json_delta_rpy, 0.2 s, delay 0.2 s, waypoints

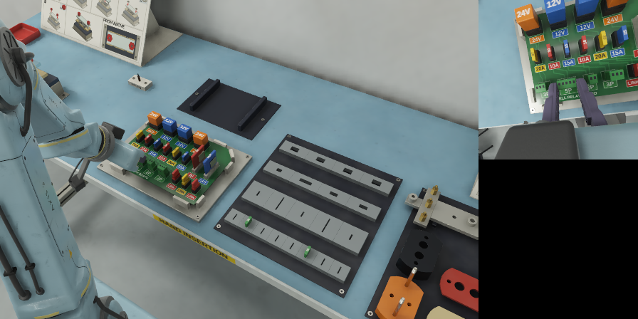R 394 226 50, 60 0 -80, -1 -100 0, 26. Camera 12 -327 703, 55 39 -74, 53 -84 -5

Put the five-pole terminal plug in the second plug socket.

{"arm": {"position": {"x": -0.1, "y": 0.1, "z": -7.3}, "rotation": {"roll": 0.1, "pitch": 0.5, "yaw": 0.0}, "grip": 0.00}}
